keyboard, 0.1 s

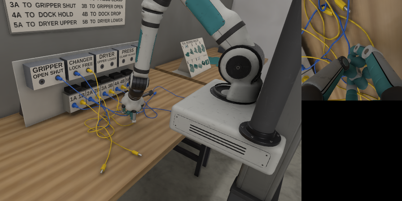R -61 538 922, -16 87 47, -34 40 -85, 27, tips 0 29 99, 8 -3 147, 16 22 108, -5 7 147, 15 4 119. Base. Camera 593, 4 45 89, 100 -9 0

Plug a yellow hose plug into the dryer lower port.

> f5 s1 x1
